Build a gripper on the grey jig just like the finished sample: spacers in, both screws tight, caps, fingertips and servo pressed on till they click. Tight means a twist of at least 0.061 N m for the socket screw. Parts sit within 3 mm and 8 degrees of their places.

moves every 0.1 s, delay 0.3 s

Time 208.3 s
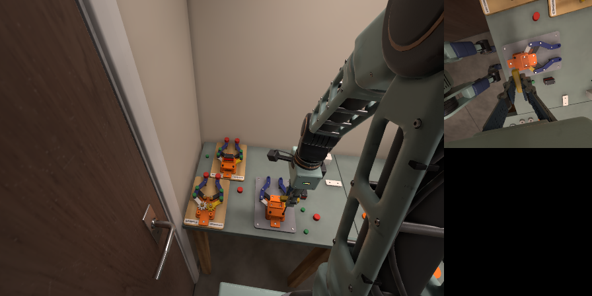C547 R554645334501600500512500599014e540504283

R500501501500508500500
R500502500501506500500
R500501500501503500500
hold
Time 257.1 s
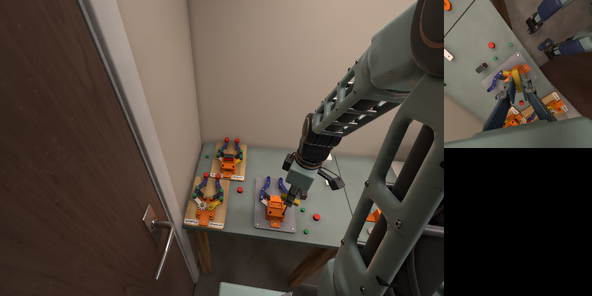C547 R554645334500600500449500414014e544504282

hold
R500502500
hold
hold
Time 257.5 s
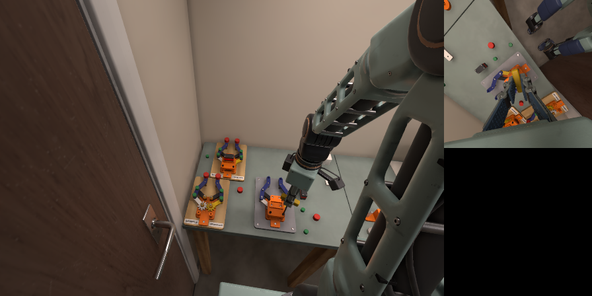C547 R554645335499600500449499414014e545505283

R500500500500500500500
hold
hold
hold
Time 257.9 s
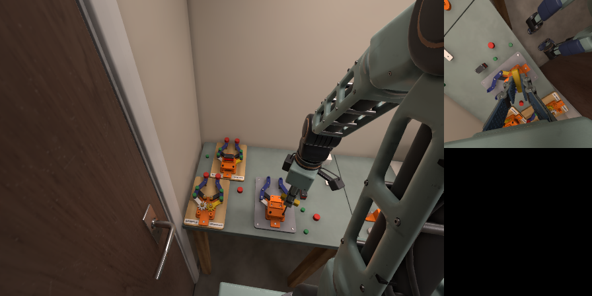C547 R554645335500600500449500414014e544504283

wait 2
R500501500
R500502500
hold
R500502500500501500500
R500502500500505500500
R500502500500507500500
R500502500500508500500
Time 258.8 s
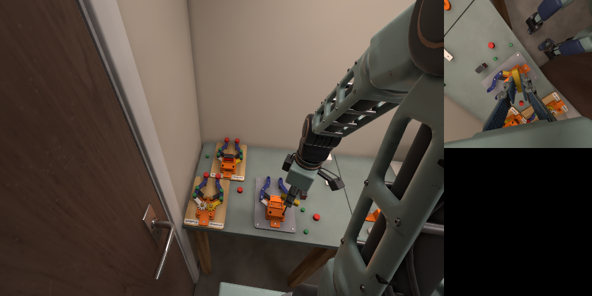C547 R554645335500600500449500414014e544504283

R500501500500508500500
R500502500500508500500
R500502500500508500500
R500501500500509500500
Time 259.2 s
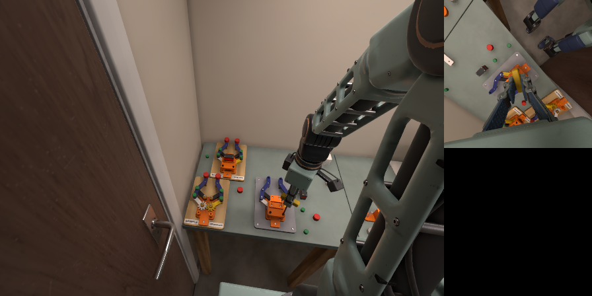C547 R554645335499600500443500418014e544504283

R500502500500509500500
R500502500500508500500
R500502500500508500500
R500501500500508500500
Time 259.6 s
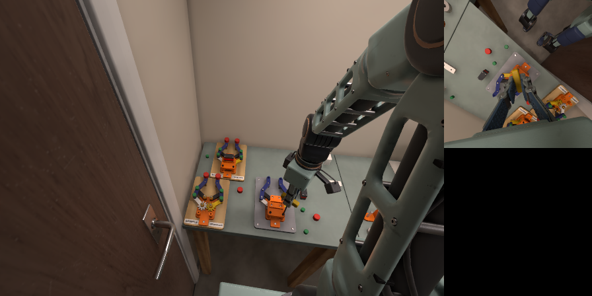C547 R554645335499600500432500427014e544504283

R500501500500508500500
R500502500500508500500
R500502500500508500500
R500502500500508500500
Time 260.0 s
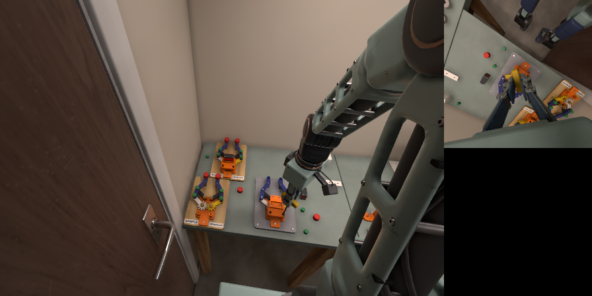C547 R554645335499600500425499434014e543504283

R500502501499508500500
R500501501499509500500
R500502500500508500500
R500502499501508500500
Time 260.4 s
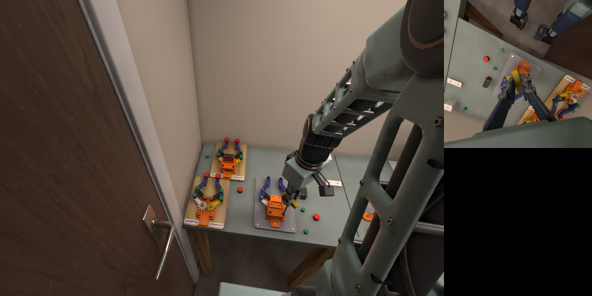C547 R554645335499600500417499445014e543504283

R500502499501508500500
R500501500500508500500
R500502501499508500500
R500502501499508500500
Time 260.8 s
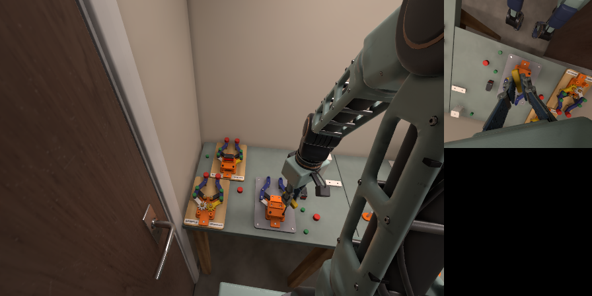C546 R554645335499600500410499456014e542504284

R500502500500508500500
R500501499501509500500
R499501499501509499500
R499502500500508499500
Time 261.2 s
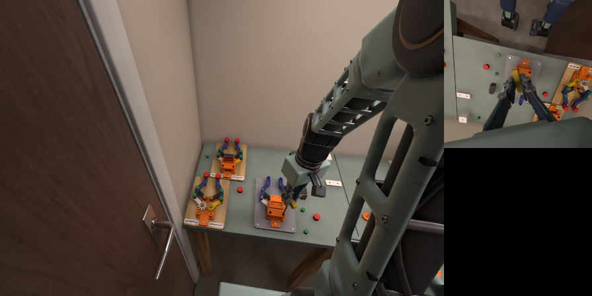C547 R554645335499600499406499466014e542505284

R500502501499508500500
R501502500500508501500
R500501500500508500500
R500502500500508500500
